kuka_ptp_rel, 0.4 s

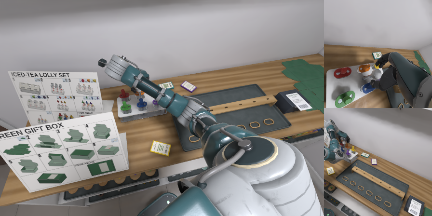R joints 40 24 -32 93 1 -113 80, 593 -232 1067, 0 0 -100, 45 -89 0, 48, tips 15 15 124, 24 78 125, 6 78 125, -10 40 66, -22 40 59. Torso joints 878. Base. Head -34 54. Camera 114 -45 1589, 48 -33 -82, -57 -82 0

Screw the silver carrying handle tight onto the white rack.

PTP_REL {A1 -3.15, A2 7.87, A3 -0.37, A4 7.81, A5 10.02, A6 12.00, A7 -14.42}
